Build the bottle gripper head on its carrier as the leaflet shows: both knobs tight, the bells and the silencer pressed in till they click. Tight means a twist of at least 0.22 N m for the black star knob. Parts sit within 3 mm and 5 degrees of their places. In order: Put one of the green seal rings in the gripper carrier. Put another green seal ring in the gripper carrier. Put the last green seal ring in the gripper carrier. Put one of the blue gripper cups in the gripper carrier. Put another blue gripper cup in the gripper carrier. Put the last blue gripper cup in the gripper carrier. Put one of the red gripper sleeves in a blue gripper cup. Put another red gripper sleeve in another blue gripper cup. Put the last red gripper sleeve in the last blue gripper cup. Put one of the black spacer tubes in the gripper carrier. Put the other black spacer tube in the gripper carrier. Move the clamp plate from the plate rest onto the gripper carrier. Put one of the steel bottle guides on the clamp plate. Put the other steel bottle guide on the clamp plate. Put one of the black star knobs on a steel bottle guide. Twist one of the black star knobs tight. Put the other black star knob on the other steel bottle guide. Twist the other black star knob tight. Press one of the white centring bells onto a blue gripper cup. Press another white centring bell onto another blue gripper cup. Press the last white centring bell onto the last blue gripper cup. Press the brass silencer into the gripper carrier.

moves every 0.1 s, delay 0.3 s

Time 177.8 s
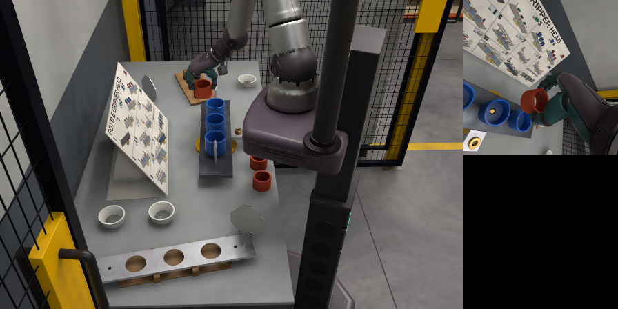C540 R478705583504595530401500514053t515512625i524581625m506580625r490543556l478541551e520571546

R512525522501507499500
R509530513
R506532505
R503530501
R502524500
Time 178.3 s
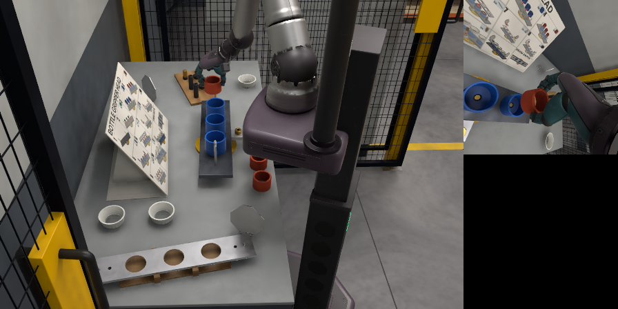C540 R485712598509595529404501528053t515512625i524581625m506580625r490543556l478541551e520576556

R501517500
R501509500
R501504500
R500500500500500501500
hold
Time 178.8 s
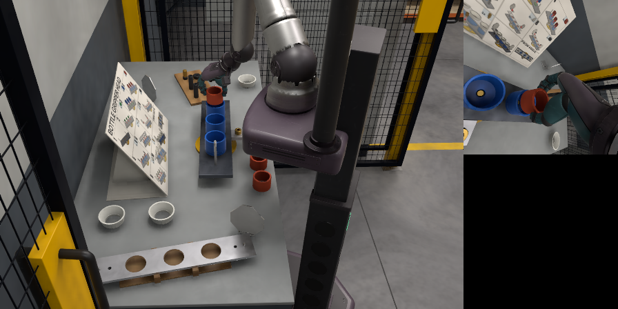C540 R486723599510595529404501528053t515512625i524581625m506580625r490543556l478541551e513586564

R500499499
hold
hold
hold
R501500498
hold
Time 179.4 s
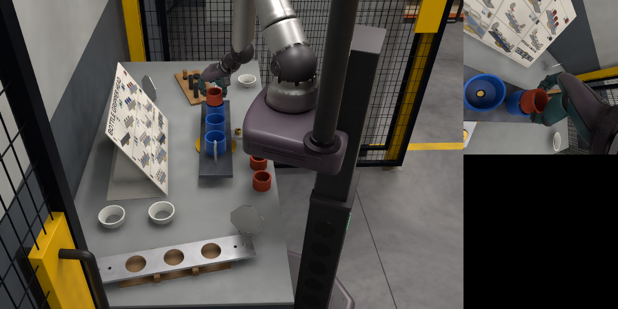C540 R485723599509595529404500528053t515512625i524581625m506580625r490543556l478541551e513587565

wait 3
R501501501499500500500
R502503502498500500500
R502505503
R502504501498500500500
R501504500
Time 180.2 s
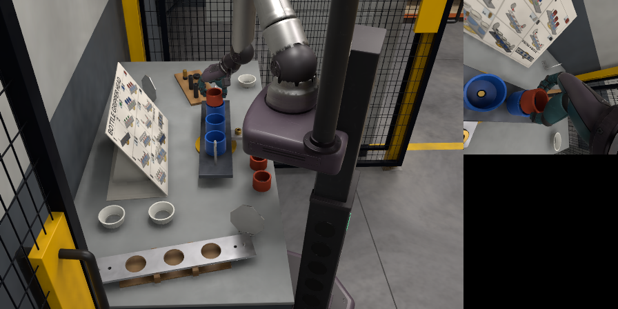C540 R486724599509595529404501528053t515512625i524581625m506580625r490543556l478541551e512587565

R501502500
R501503500t502515498
R501503500
R501503500
R501503500
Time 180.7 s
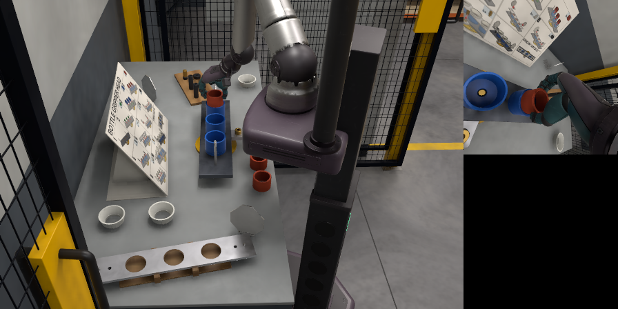C540 R486726599509596527404501528053t515512625i524581625m506580625r490543556l478541551e513589567

R501503499
R501503499
R501503499
R500503499
R500503499
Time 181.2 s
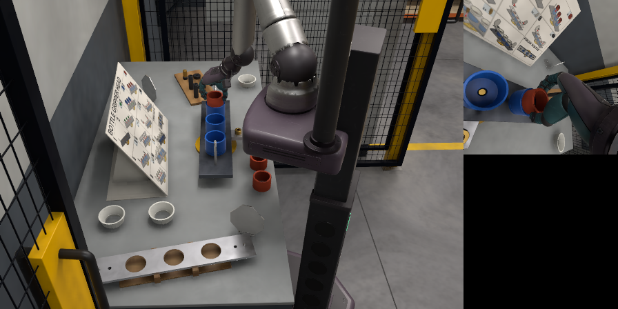C540 R486728600509596527404501528053t516512624i524581625m506580625r490543556l478541551e513590568

R500503500
R501503500
R501503499
R501502499
R501502499
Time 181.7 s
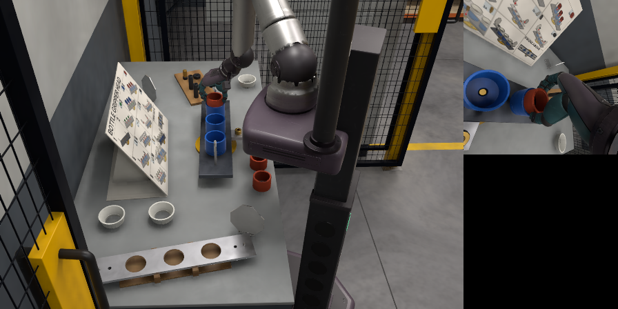C540 R486729600509596527404501528053t516512624i524581625m506580625r490543556l478541551e512591569

R501502499
R501503499t500515498
R501503499
R501504499
R501504499
